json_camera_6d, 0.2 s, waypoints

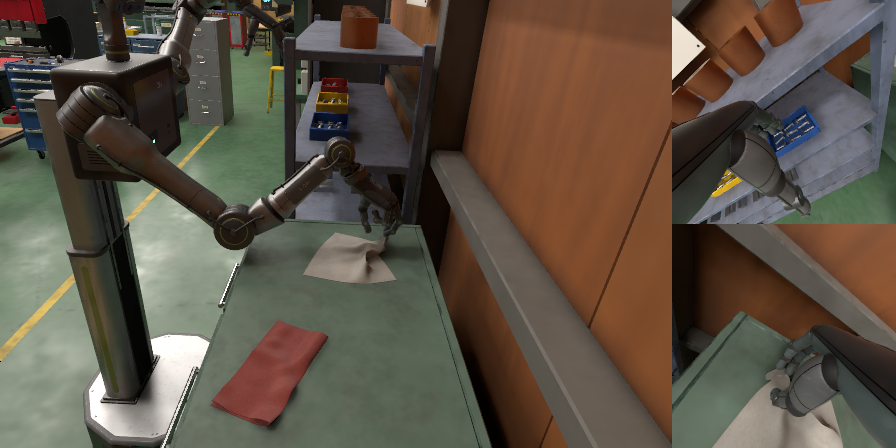R 114 13 1216, -4 89 46, 99 10 -9, 32, tips 18 32 148, 28 82 149, 8 82 149, -12 48 78, -25 46 71. L -257 -621 1596, -5 88 47, -100 -5 0, 114, tips 18 13 147, 25 -124 148, 5 -125 149, -15 -125 145, -33 -123 122. Camera 1707, 5 -88 -47
{"right": {"position": [0.114, 0.013, 1.216], "rotation": [0.124, -0.456, 0.881, 0.991, 0.095, -0.091], "gripper": 0.032, "thumb": [0.018, 0.032, 0.148], "index": [0.028, 0.082, 0.149], "middle": [0.008, 0.082, 0.149], "ring": [-0.012, 0.048, 0.078], "little": [-0.025, 0.046, 0.071]}, "left": {"position": [-0.257, -0.621, 1.596], "rotation": [-0.021, 0.468, -0.884, -0.999, -0.051, -0.003], "gripper": 0.114, "thumb": [0.018, 0.013, 0.147], "index": [0.025, -0.124, 0.148], "middle": [0.005, -0.125, 0.149], "ring": [-0.015, -0.125, 0.145], "little": [-0.033, -0.123, 0.122]}}

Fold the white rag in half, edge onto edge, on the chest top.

{"right": {"position": [0.112, 0.028, 1.237], "rotation": [0.116, -0.463, 0.879, 0.992, 0.089, -0.084], "gripper": 0.036, "thumb": [0.018, 0.029, 0.148], "index": [0.028, 0.083, 0.149], "middle": [0.008, 0.083, 0.149], "ring": [-0.012, 0.048, 0.079], "little": [-0.025, 0.046, 0.071]}, "left": {"position": [-0.257, -0.621, 1.596], "rotation": [-0.021, 0.468, -0.884, -0.999, -0.050, -0.003], "gripper": 0.114, "thumb": [0.018, 0.013, 0.147], "index": [0.025, -0.124, 0.148], "middle": [0.005, -0.124, 0.149], "ring": [-0.015, -0.125, 0.145], "little": [-0.033, -0.123, 0.122]}}
